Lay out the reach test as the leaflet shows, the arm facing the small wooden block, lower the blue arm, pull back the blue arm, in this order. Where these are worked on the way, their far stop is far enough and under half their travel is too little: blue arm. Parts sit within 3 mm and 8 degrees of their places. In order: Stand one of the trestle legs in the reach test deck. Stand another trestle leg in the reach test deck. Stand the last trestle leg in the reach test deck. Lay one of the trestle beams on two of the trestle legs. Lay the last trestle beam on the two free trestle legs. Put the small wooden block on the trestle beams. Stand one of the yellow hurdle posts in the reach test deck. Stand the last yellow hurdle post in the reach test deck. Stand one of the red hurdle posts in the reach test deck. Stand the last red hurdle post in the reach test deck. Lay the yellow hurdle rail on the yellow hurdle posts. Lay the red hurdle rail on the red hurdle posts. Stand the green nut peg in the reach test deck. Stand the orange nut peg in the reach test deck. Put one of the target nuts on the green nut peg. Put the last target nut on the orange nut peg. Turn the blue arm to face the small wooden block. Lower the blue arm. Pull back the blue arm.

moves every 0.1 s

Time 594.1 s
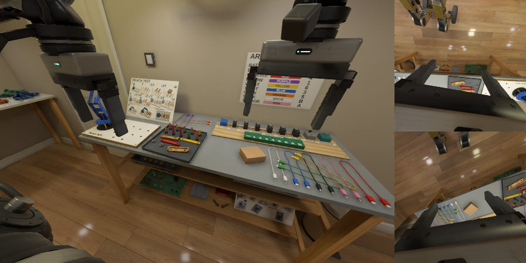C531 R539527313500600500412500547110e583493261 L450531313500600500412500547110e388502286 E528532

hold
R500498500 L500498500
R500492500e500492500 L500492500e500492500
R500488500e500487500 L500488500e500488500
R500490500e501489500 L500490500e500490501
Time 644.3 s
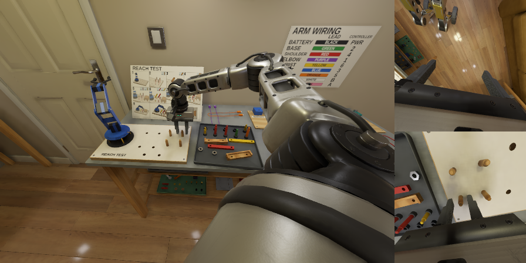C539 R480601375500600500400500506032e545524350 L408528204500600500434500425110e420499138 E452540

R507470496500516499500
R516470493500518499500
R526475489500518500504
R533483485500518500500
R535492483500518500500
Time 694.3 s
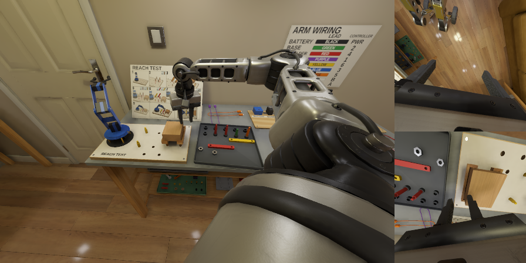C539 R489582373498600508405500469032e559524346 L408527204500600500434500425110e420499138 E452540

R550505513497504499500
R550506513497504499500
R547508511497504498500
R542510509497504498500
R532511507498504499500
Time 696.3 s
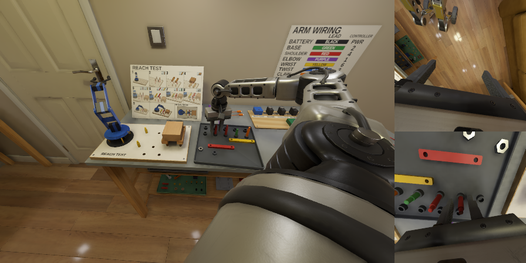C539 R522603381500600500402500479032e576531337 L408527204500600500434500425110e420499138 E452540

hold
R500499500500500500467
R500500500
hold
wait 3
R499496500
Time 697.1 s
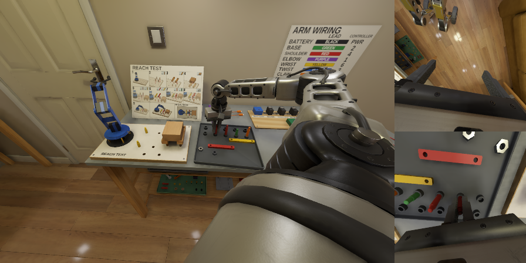C539 R522603381500600500402500479011e576531337 L408527204500600500434500425110e420499138 E452540

R499492500
R500487500
R498483500
R490476499500502500500
R479470499500503499500e489493508
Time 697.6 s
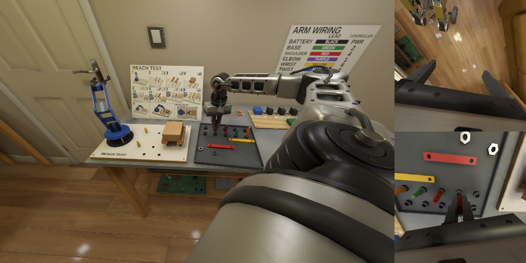C539 R520595381500600500402500480011e576530337 L408527204500600500434500425110e420499138 E452540

R469470499500504499500e480490512
R461474499500504500500e474489514
R457479499500504500500e469489516
R455482499500504500500e466489515
R453484500500504500500e462489514
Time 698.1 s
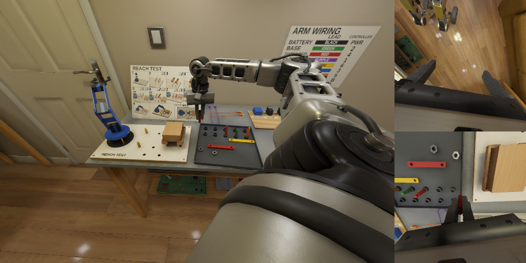C539 R499582380501600500401501487011e561525345 L408528204500600500434500425110e420499138 E452540

R451485502500504500500e458488512
R450488501500504501500
R450492499500504501500
R450496499500504500500
R451500500501504500500
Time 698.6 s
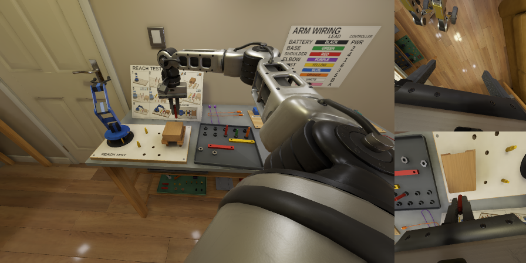C539 R472576380501600500400501495011e536520350 L408528204500600500434500425110e420499138 E452540

R453508500501504501500
R456516500500504501500
R466526500500504500500
R477533500501503500500
R490531501501503501500
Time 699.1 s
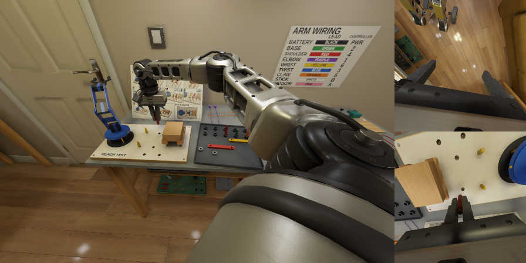C539 R451587380501600500400501503011e515525348 L408528204500600500434500425110e420499138 E452540

R497525501
R501519501500501500500
R501514500
R500509500
R499506500
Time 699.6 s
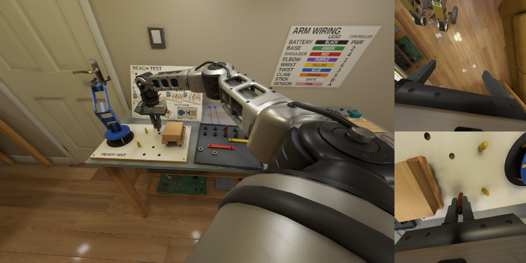C539 R450597380500600500400500505011e513529348 L408528204500600500434500425110e420499138 E452540

R499504501
R500503501
hold
R500501500
hold
hold
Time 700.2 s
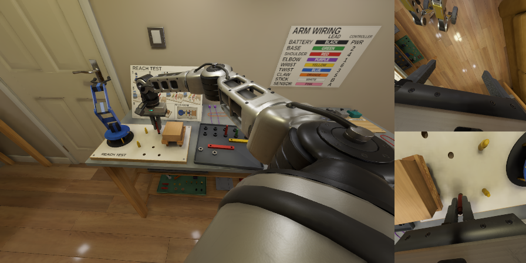C539 R450598381500600500400500504011e513530348 L408528204500600500434500425110e420499138 E452540

hold
R499503501
R499507502
R499510502
R499510501
R499510499
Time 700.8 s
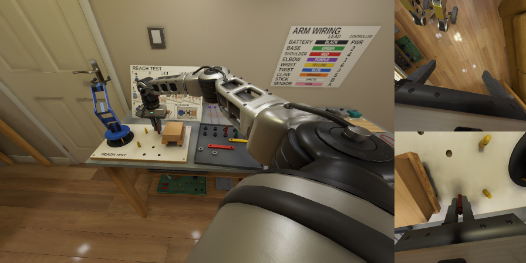C539 R450601381501600500400501505011e511532347 L408528204500600500434500425110e420499138 E452540

R499515499
hold
R499509500
hold
hold
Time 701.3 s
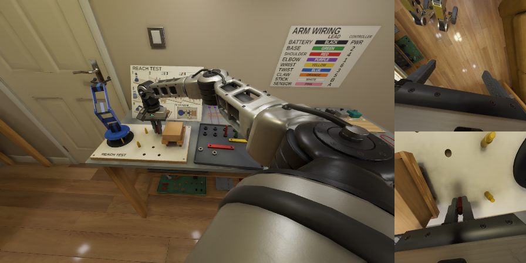C539 R450604381501600500400501505011e511534347 L408528204500600500434500425110e420499138 E452540

R499503500500500500521
hold
hold
hold
R500497500
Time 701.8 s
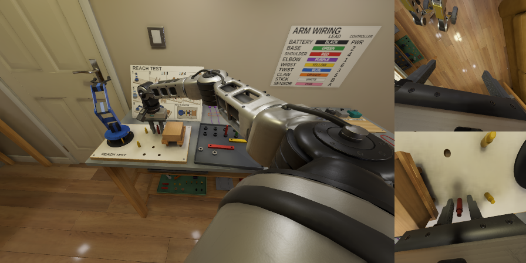C539 R450605381501600500400501504032e511534347 L408528204500600500434500425110e420499138 E452540

R500487501
R500475501
R499465500
R501460499
R510459500e516477502
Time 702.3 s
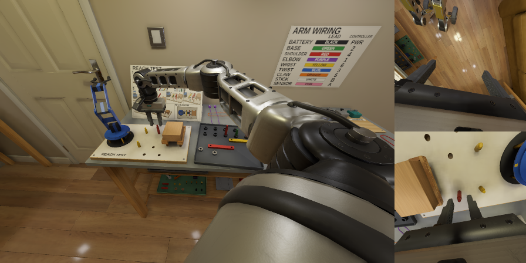C539 R450591381500600500400500505032e513527348 L408528204500600500434500425110e420499138 E452540

R522461500
R535471499
R545483499
R550493498
R550497496
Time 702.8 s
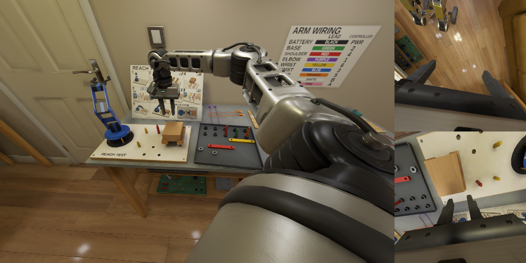C539 R469577380500600501400500504032e534520350 L408528204500600500434500425110e420499138 E452540

R550500498
R551502500
R551504500499501500500
R550506499
R550508498
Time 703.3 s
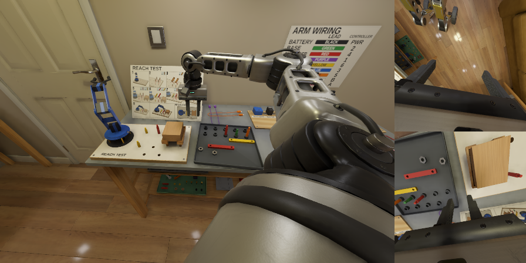C539 R497579380500600500400500505032e560524345 L408528204500600500434500425110e420499138 E452540

R550510498
R549511500
R546511501
R543512501
R541513501
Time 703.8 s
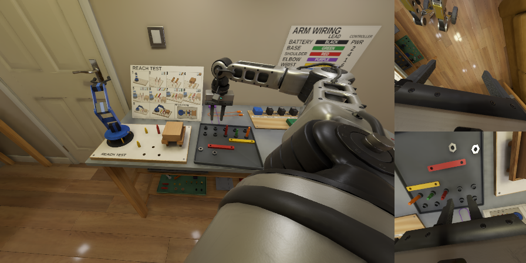C539 R523585380500600500400500505032e579530335 L408528204500600500434500425110e420499138 E452540

R534513500
R524512499
R513510500
R504507500
R501504500
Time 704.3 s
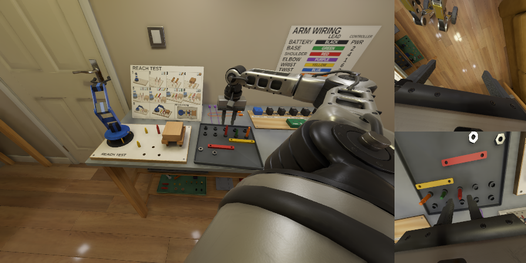C539 R534590380500600500400500505032e586532330 L408528204500600500434500425110e420499138 E452540

hold
hold
hold
R501507500
R502515499
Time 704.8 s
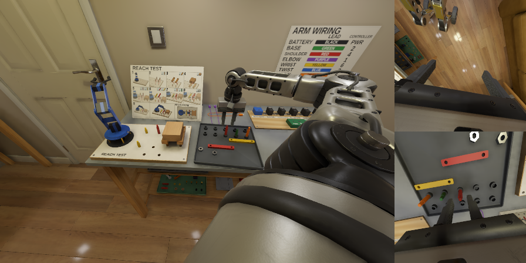C539 R535593380500600500400500505032e586532330 L408528204500600500434500425110e420499138 E452540

R502522499
R501526500
R501523500
R501516501
R500509501
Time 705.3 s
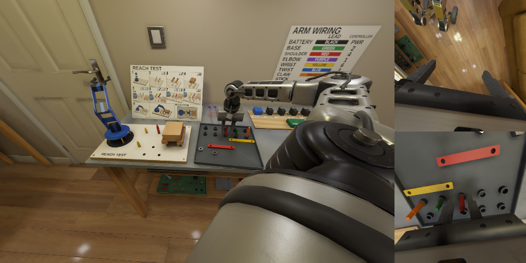C539 R535604380500600500400500505032e585532330 L408528204500600500434500425110e420499138 E452540

hold
hold
R500499500500500500468
hold
hold
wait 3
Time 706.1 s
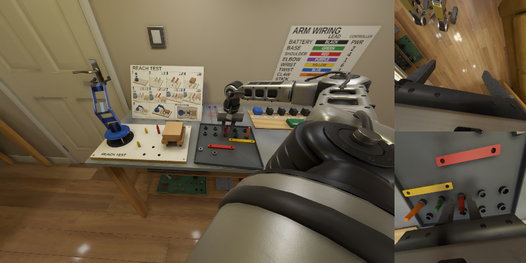C539 R535604380500600500400500505014e585532331 L408528204500600500434500425110e420499138 E452540

hold
hold
hold
hold
hold
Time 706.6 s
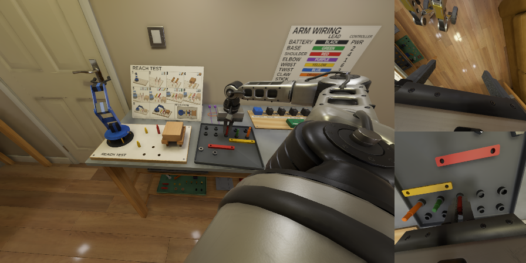C539 R535604380500600500400500505011e585532331 L408528204500600500434500425110e420499138 E452540

hold
hold
hold
R500497500
R499492500
R499487500
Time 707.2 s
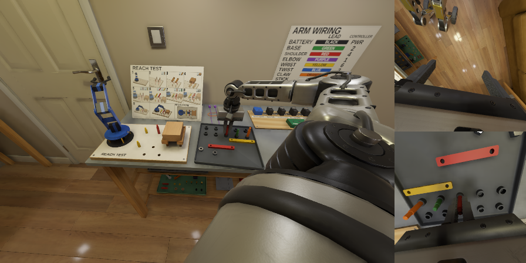C539 R535602380500600500400500505011e585532330 L408528204500600500434500425110e420499138 E452540

R498483500
R490477498
R478472496
R465472494
R456476491
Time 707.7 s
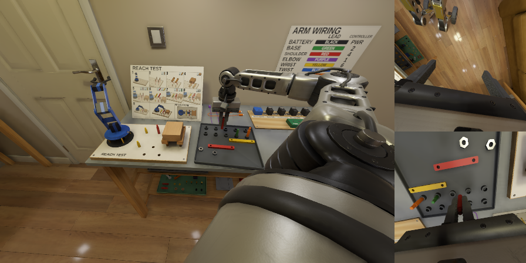C539 R526590378500600500400500505011e582530333 L408528204500600500434500425110e420499138 E452540

R452478488
R452480486e473488519 Le500500499
R451483486e470486518
R451486487e467486517
R451491486
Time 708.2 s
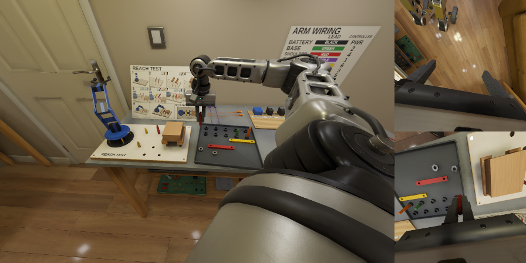C539 R502580372501600500400501505011e566525343 L408528204500600500434500425110e420499138 E452540

R451492486
R451493486
R450494486
R449498487
R448503487e453493504
